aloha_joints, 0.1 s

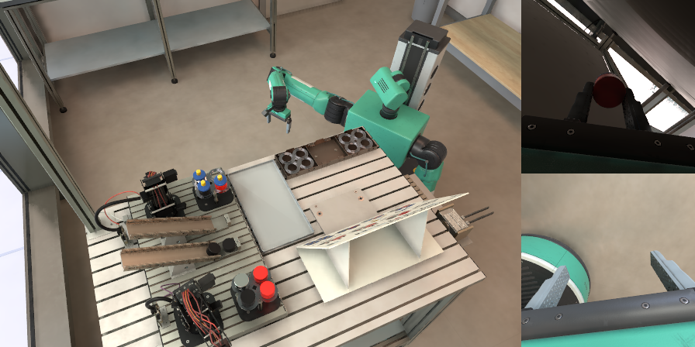R joints 108 98 -74 134 -67 116 -139, 294 -448 523, -1 -1 -100, 0 -100 1, 110. L joints 14 13 -21 62 8 18 -140, 726 215 64, 97 -26 -1, 22 84 -51, 39. Torso joints 15. Base. Camera 1457 374 1926, -48 -39 -78, -62 79 -1
[0.250, 0.228, -0.361, 1.076, 0.144, 0.314, -2.452, 0.35, 1.879, 1.715, -1.296, 2.344, -1.174, 2.019, -2.431, 1.00, 0.015, 0.000, 0.000, 0.000]

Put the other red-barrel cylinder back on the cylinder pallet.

[0.249, 0.241, -0.379, 1.092, 0.195, 0.301, -2.352, 0.26, 1.879, 1.715, -1.296, 2.344, -1.174, 2.019, -2.431, 1.00, 0.015, 0.000, 0.000, 0.000]
